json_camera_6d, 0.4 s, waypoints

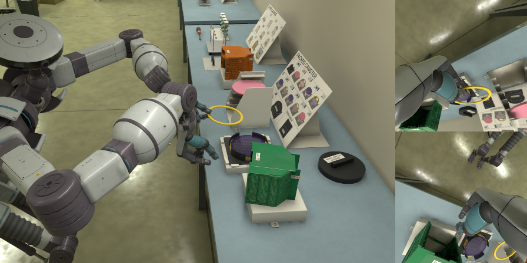R 39 87 1231, 76 50 40, -64 54 54, 3, tips 21 41 153, 24 75 154, 9 55 93. L 37 -73 1542, 98 14 17, 19 -91 -36, 0, tips 21 -48 153, 25 -67 155, 9 -56 78. Base. Camera 933, 0 -83 -55
{"right": {"position": [0.039, 0.087, 1.231], "rotation": [-0.053, 0.673, -0.738, -0.644, 0.542, 0.540], "gripper": 0.003, "thumb": [0.021, 0.041, 0.153], "index": [0.024, 0.075, 0.154], "middle": [0.009, 0.055, 0.093]}, "left": {"position": [0.037, -0.073, 1.542], "rotation": [-0.101, -0.386, 0.917, 0.191, -0.912, -0.362], "gripper": 0.000, "thumb": [0.021, -0.048, 0.153], "index": [0.025, -0.067, 0.155], "middle": [0.009, -0.056, 0.078]}, "base": [0.000, 0.000, 0.000]}

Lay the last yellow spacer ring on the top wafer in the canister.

{"right": {"position": [0.038, 0.091, 1.221], "rotation": [-0.063, 0.667, -0.742, -0.647, 0.539, 0.539], "gripper": 0.003, "thumb": [0.021, 0.041, 0.153], "index": [0.024, 0.074, 0.155], "middle": [0.009, 0.055, 0.093]}, "left": {"position": [0.102, -0.034, 1.485], "rotation": [-0.114, -0.387, 0.915, 0.242, -0.904, -0.353], "gripper": 0.000, "thumb": [0.023, -0.062, 0.148], "index": [0.028, -0.053, 0.150], "middle": [0.009, -0.056, 0.078]}, "base": [0.000, 0.000, 0.000]}
